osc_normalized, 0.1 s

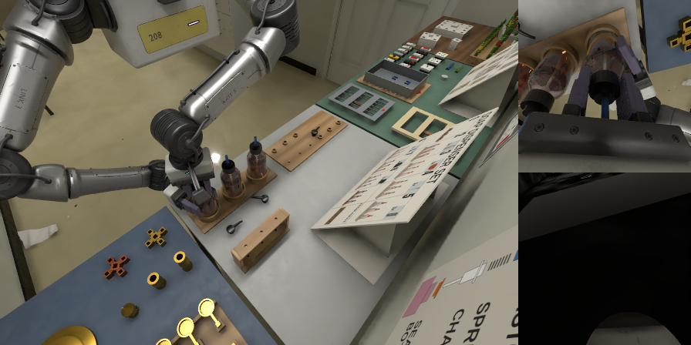R 430 -217 68, 97 24 1, -24 97 0, 56. L 431 -217 138, 1 0 -100, -49 -87 0, 35. Base. Camera 789 -329 608, -47 41 -78, 69 73 -3

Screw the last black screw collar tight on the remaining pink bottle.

[0.000, 0.000, 0.000, 0.000, 0.000, 0.000, 0.01, 0.000, 0.000, 0.000, -0.001, -0.001, 0.015, -0.03, 0.000, 0.000, 0.000]
